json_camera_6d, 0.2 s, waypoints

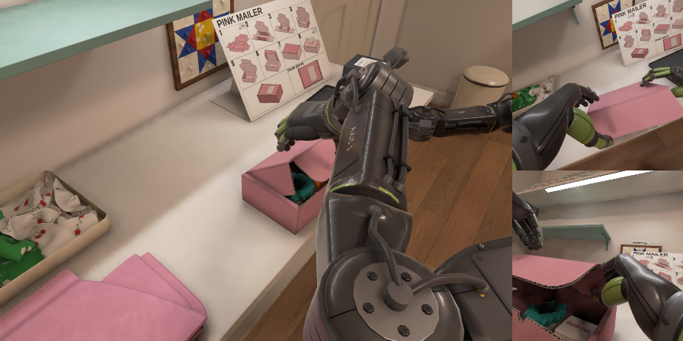R 161 -93 854, -86 51 11, -52 -84 -16, 10, tips 16 35 124, 21 60 125, 4 60 125, -12 66 121, -28 58 109. L 109 -44 673, 17 54 83, 79 42 -44, 79, tips 15 1 124, 21 -92 126, 4 -95 125, -13 -94 121, -28 -95 107. Base. Camera 596, 0 -77 -64
{"right": {"position": [0.161, -0.093, 0.854], "rotation": [-0.011, 0.198, -0.980, -0.517, -0.840, -0.164], "gripper": 0.010, "thumb": [0.016, 0.035, 0.124], "index": [0.021, 0.060, 0.125], "middle": [0.004, 0.060, 0.125], "ring": [-0.012, 0.066, 0.121], "little": [-0.028, 0.058, 0.109]}, "left": {"position": [0.109, -0.044, 0.673], "rotation": [0.585, -0.729, 0.356, 0.793, 0.424, -0.437], "gripper": 0.079, "thumb": [0.015, 0.001, 0.124], "index": [0.021, -0.092, 0.126], "middle": [0.004, -0.095, 0.125], "ring": [-0.013, -0.094, 0.121], "little": [-0.028, -0.095, 0.107]}, "base": [0.000, 0.000, 0.000]}

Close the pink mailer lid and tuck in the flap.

{"right": {"position": [0.161, -0.093, 0.855], "rotation": [-0.012, 0.199, -0.980, -0.518, -0.839, -0.164], "gripper": 0.000, "thumb": [0.016, 0.038, 0.123], "index": [0.021, 0.056, 0.123], "middle": [0.004, 0.058, 0.124], "ring": [-0.012, 0.066, 0.121], "little": [-0.028, 0.058, 0.109]}, "left": {"position": [0.144, -0.077, 0.729], "rotation": [0.705, -0.515, 0.487, 0.705, 0.439, -0.557], "gripper": 0.069, "thumb": [0.015, -0.005, 0.125], "index": [0.021, -0.089, 0.125], "middle": [0.004, -0.089, 0.125], "ring": [-0.013, -0.087, 0.121], "little": [-0.028, -0.090, 0.109]}, "base": [0.000, 0.000, 0.000]}
